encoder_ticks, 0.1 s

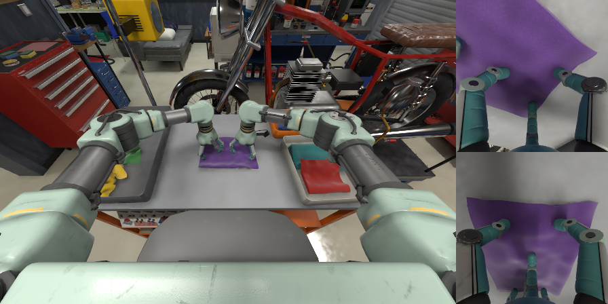R joints 77 16 -96 71 108 -92 -69, 568 -80 896, 0 0 -100, -89 46 0, 81, tips 0 -49 146, 42 24 146, -42 24 146. L joints 76 18 -94 72 107 -93 56, 569 93 896, 0 0 -100, -89 46 0, 81, tips 0 48 147, 42 -25 147, -42 -24 147. Torso joints 459. Base. Head 0 52. Camera 101 0 1488, 61 0 -79, 0 -100 0
2924,2230,959,2852,3281,1001,1265,81,0,-49,146,42,24,146,-42,24,146,2916,2250,975,2866,3270,990,2688,81,0,48,147,42,-25,147,-42,-24,147,459,0,0,2048,2048,2639

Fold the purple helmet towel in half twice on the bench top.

2927,2240,943,2891,3276,1013,1375,81,0,-49,146,42,25,147,-42,25,146,2906,2235,993,2818,3267,984,2569,83,0,49,147,43,-25,147,-42,-24,146,459,0,0,2048,2047,2639
